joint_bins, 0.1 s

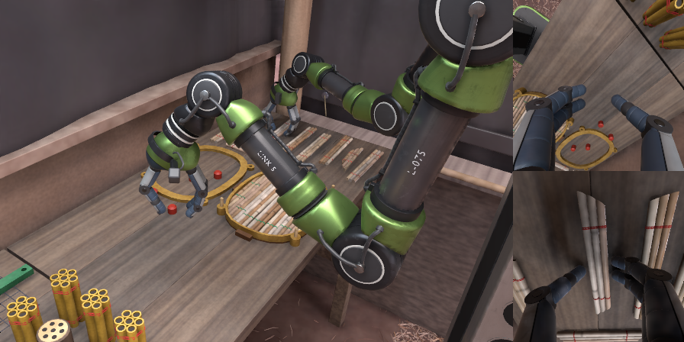R joints 31 14 84 19 -62 150, 558 -467 17, 0 0 -100, -100 8 0, 35, tips 0 -27 145, 12 26 146, -12 26 146. L joints -5 3 125 -22 -93 -152, 492 223 168, 0 0 -100, 87 50 0, 36, tips 0 27 145, 12 -26 147, -12 -26 146. Torso joints 645. Base. Camera 91 787 675, 34 -78 -53, -90 -43 5

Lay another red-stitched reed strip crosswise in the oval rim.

128 128 128 128 128 128 54 128 128 128 128 128 128 128 128 128 128 128 128 128 128 128 73 128 128 128 128 128 128 128 128 128 128 128 128 128
